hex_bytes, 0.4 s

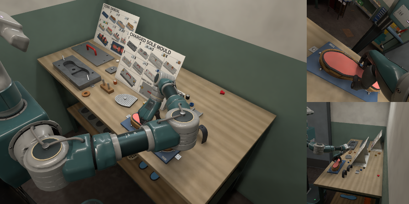R -15 715 608, 2 100 -3, -69 0 -72, 28, tips 16 17 107, 16 76 108, 6 44 74, -10 40 66, -22 39 59. Base. Camera 772, 0 68 74, 100 1 0

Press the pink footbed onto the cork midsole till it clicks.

7FA81187B800800800B5A800800800800800800800800800800800800800800800800800800
